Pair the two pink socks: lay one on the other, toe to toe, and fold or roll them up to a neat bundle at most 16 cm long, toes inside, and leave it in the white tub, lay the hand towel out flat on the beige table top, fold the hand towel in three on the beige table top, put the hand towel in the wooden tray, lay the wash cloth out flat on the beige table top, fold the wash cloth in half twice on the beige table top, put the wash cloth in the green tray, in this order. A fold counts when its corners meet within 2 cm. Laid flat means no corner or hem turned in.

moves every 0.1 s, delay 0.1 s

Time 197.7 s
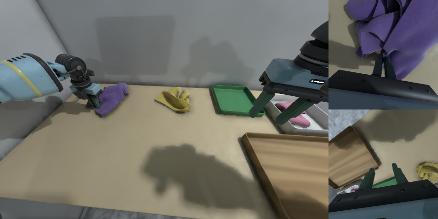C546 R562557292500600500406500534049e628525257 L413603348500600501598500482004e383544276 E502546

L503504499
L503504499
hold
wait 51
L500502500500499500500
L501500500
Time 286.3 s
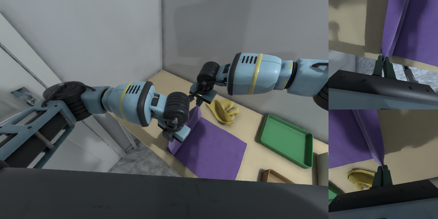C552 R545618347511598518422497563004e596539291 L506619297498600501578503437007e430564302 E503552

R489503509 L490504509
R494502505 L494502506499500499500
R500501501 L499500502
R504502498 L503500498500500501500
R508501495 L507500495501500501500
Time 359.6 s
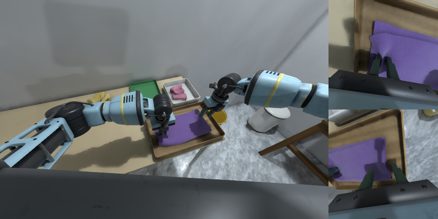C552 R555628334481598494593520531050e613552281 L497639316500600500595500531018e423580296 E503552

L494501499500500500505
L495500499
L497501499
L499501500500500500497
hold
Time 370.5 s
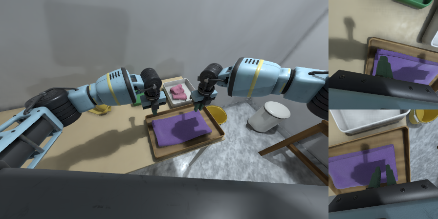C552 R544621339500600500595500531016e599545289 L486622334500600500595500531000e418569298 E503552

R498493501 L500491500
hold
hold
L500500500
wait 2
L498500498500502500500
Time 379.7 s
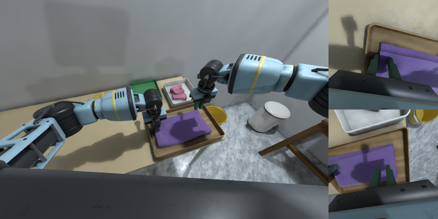C552 R544618340500600500595501531016e599544290 L488640324500600501595499531024e416578295 E503552

L503502501499500500494
L503501501
L502501501
hold
hold
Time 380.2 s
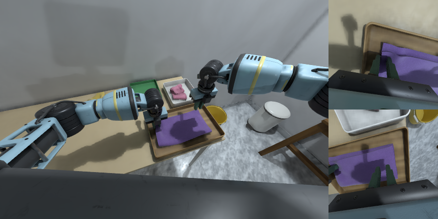C552 R544618340500600500595500531016e599544290 L489640325500600500595500531018e418578295 E503552

hold
L499502500500500500507
L498502499500500500513
L497501499
L497501499500500501504
L497500499
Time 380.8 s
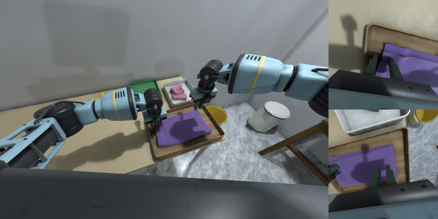C552 R543618340500600500595501531016e599544290 L488640324501600500595499531035e417578295 E503552

L498499500
L498496500500500500500
L499491499
L500486499
L500483500
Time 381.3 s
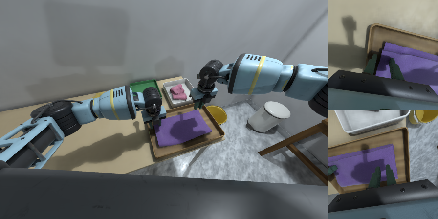C552 R544618340500600500595501531016e599544290 L487636324500600500595500531035e415577295 E503552

L500488501500499500500
L500495501500498500500
L500498502500496500500
L501497502500493500500
L501496502500490500500
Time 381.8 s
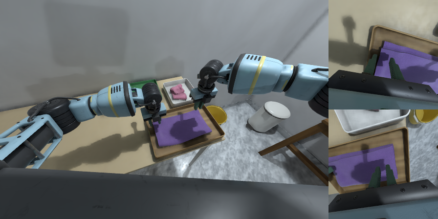C552 R544618340500600500595501531016e599544290 L487633325500600500593500537035e415575296 E503552

L500496502500489500495
L500496502500486500500
L500495503500484500500
L501495503500483500500
L500495503500482500496
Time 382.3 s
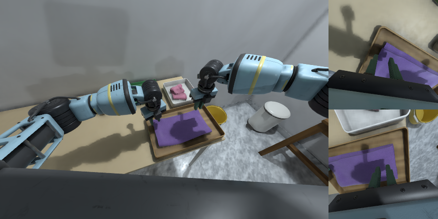C552 R544618340500600500595501531016e599544290 L487630326500600500579500561030e416575296 E503552

L500496503500482500500
L501496503500482500500
L501498503500482500500
L500499503500482500497
L500500503500482500507
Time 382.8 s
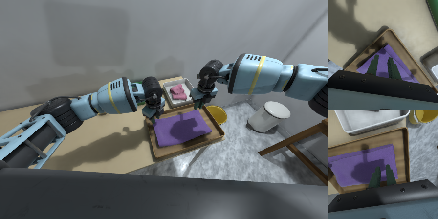C552 R543618340500600500595501531016e599544290 L487628328500600500556500583023e417576296 E503552

L500500503500482500500
L500500503500482500500
L500501503500482500497
L499501503500482500507
L499501503500482500500
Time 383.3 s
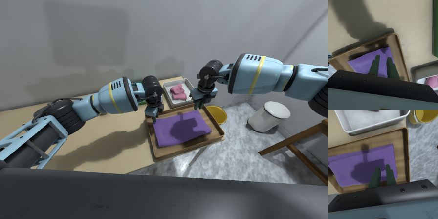C552 R543618340500600500595501531016e599544290 L487629329500600500521500598020e418577295 E503552

L500501503500482500500
L500502503500482500497
L499502503500482500500
L499502503500483500500
L500502502500485500500
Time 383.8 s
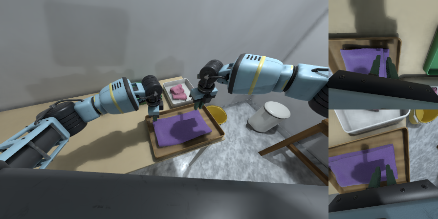C552 R544618340500600500595501531016e599544290 L487629331500600500487500599017e419579295 E503552

L501502501500488500500
L500503501500490500500e503506497
L500503502500492500500
L500502501500495500500
L500501500501497500500
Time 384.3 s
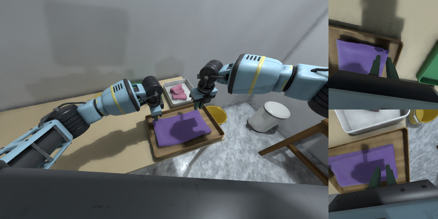C552 R544618340500600500595501531016e599544290 L487631332500600500471500596017e420581294 E503552

hold
hold
hold
L500501500498500500500
L500503500495500499500
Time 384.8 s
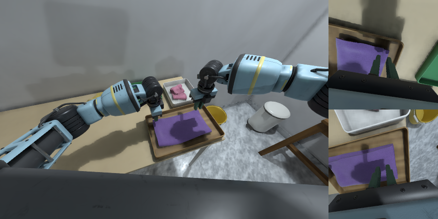C552 R544618340500600500595501531016e599544290 L487631332500600500469500595017e420582294 E503552

L499504500493500498500
L498506500491500497500
L498509500490500496500
L499511500491500497500
L499511500494500498500
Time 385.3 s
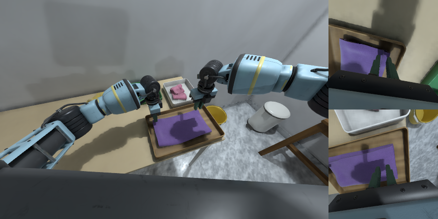C552 R544618340500600500595500531016e599544290 L486635332505599485469516594017e422583294 E503552

L499511499497500499500
L500511499
L501510500
L500507501
L500504500
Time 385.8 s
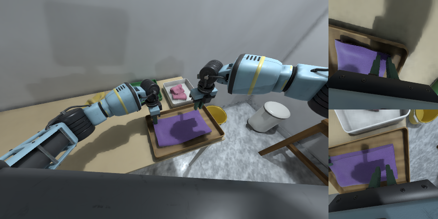C552 R544618340500600500595501531016e599544290 L486641332506598480469520593017e423585293 E503552

L500502500
hold
L500501500
hold
L500501500499500500495
L500502501498500499500
L500502502497500499497
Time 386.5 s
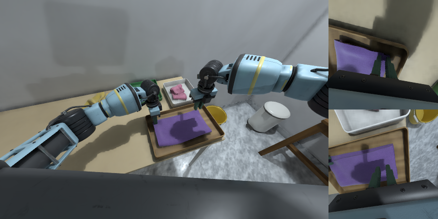C552 R544618340500600500595501531016e599544290 L486641332506598479470521593013e424585293 E503552

L499501502496500499500
L498501502495500499497
L498501503495500498500
L499501503495500498503
L499502502496500499500
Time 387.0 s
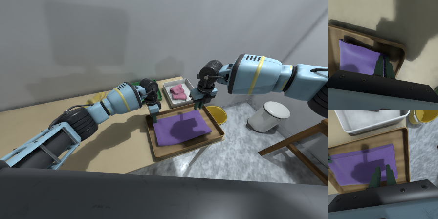C552 R544618340500600500595500531016e599544290 L486641333510595470471531590006e427584294 E503552

hold
hold
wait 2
L500502501501500500495
L500502502
hold
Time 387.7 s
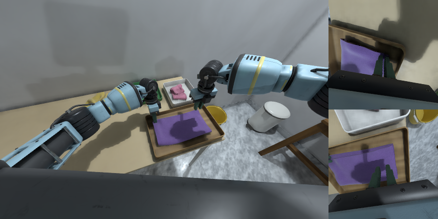C552 R544618340500600500595501531016e599544290 L486641333510595469471532590002e427584294 E503552

L499502501
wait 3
L499500501
L500498500
L501492499
L502486499
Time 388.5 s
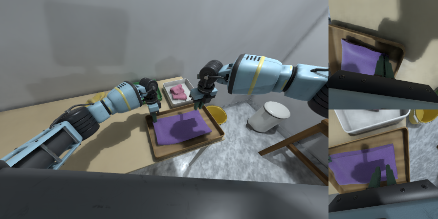C552 R544618340500600500595501531016e599544290 L486640333510595469471532590002e427584294 E503552

L504481498
L506480497
L507480496
L508480496
L509480496
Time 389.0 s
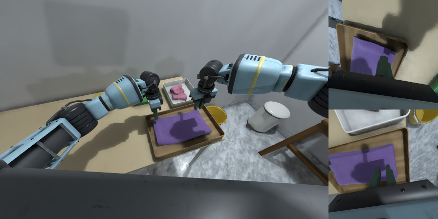C552 R544618340500600500595501531016e599544290 L489630332510595470471532590000e427581296 E503552

L509481495
L509481493e501487506
L509480493
L509483494e502486506
L510487495e503485506
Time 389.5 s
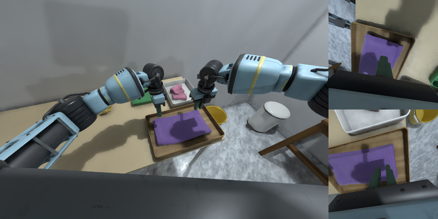C552 R544618340500600500595501531016e599544290 L494619328510595470471532590000e427575298 E503552

L508490497
L505494498
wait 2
L500500500
hold
L500500500500500500516
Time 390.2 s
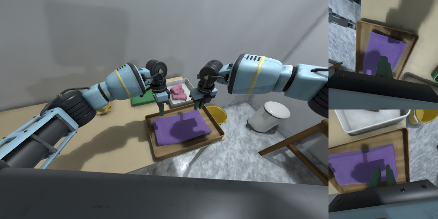C552 R543618340500600500595501531016e599544290 L497616327510595469471532590000e428571300 E503552

L498502501
L496505502
L492509504500500501500
L488512506501500501500
L485515508
